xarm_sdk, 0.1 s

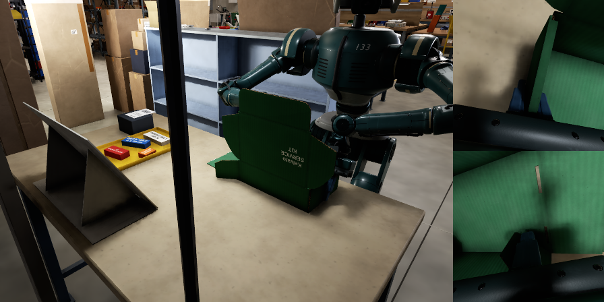R 407 -83 32, 1 26 -97, 0 -97 -26, 0. L 455 137 22, 40 -1 -92, 0 -100 1, 13. Base. Camera 1195 443 527, -66 -61 -43, -67 74 -1
right.set_servo_cartesian([406.6, -83.2, 31.8, -165.2, -0.5, -0.2])
right.set_gripper_position(0)
left.set_servo_cartesian([455.5, 137.4, 21.6, 179.5, -23.4, 0.0])
left.set_gripper_position(98)
base.move(0.0, 0.0, 0.0)

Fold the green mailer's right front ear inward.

right.set_servo_cartesian([390.8, -69.1, 31.8, -165.0, -0.5, -0.3])
left.set_servo_cartesian([459.0, 139.4, 10.8, 179.7, -24.4, 0.1])
base.move(-0.1, 0.0, 0.0)
